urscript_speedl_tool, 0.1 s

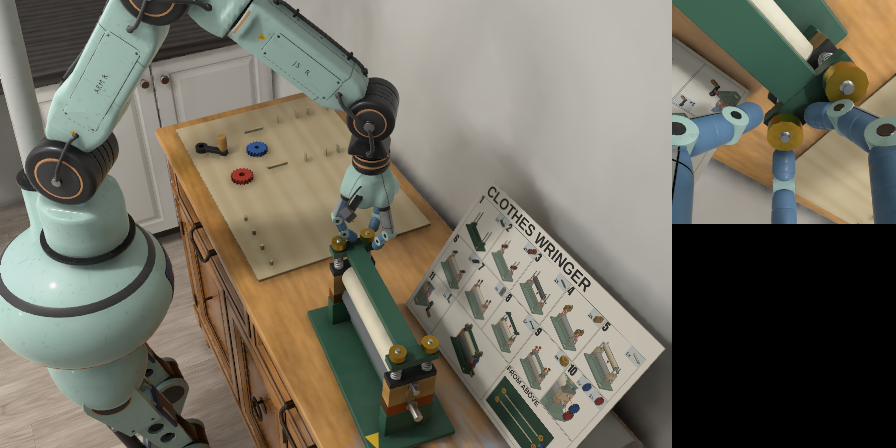R 59 847 917, 0 100 0, -58 0 81, 35, tips 0 -25 146, 22 13 146, -22 12 146. Base. Camera 1061, 0 67 74, 100 -1 0

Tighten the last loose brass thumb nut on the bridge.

speedl(in_tool([0.002, -0.002, 0.004, 0.00, 0.00, -1.80]), a=5)
rq_move(204)
set_thumb([0.000, 0.056, -0.001])
set_index([-0.041, -0.030, 0.001])
set_middle([0.053, -0.032, -0.001])
set_base([0.000, 0.000, 0.00])
